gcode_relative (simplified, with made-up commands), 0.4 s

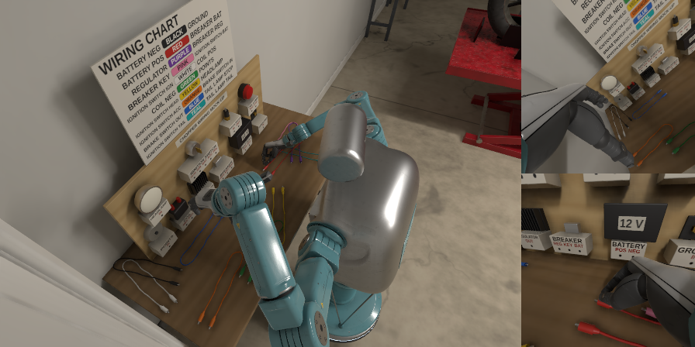R 512 -189 840, 8 64 -76, 99 -12 0, 0, tips 16 44 123, 16 55 125, 7 44 65. L 329 341 1283, 0 0 -100, -100 0 0, 96, tips 15 12 123, 21 -106 124, 4 -106 125. Base. Camera 13 601 1927, 35 -52 -78, -87 -49 -6

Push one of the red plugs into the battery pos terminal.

T1 G91 G1 X0.0 Y0.0 Z0.0 A0.0 B0.0 C0.0 S0.1
T1 M100 (thumb) 2.2 20.8 -9.9
T1 M100 (index) 3.8 -22.1 -10.2
T1 M100 (middle) 0.0 -0.1 -3.3
